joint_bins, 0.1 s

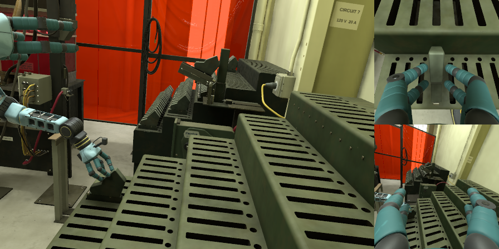R joints 37 46 13 136 95 -69 81, 403 -148 695, 56 83 -7, 82 -53 24, 112, tips 19 -66 131, 19 66 131, -19 66 131, -19 -66 131. L joints -15 49 -7 114 36 -50 104, 472 317 175, 60 -12 -79, -21 -98 0, 31, tips 18 23 130, 19 -24 131, -19 -24 131, -19 23 131. Torso joints 761. Base. Camera 578 -727 742, 18 93 -31, 98 -15 11

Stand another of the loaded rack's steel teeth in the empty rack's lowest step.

128 128 128 128 128 128 128 255 128 128 128 128 128 128 128 128 128 128 128 128 118 135 141 133 138 127 126 78 128 129 128 128 128 128 128 128 128 128 129 128 128 128 128 128
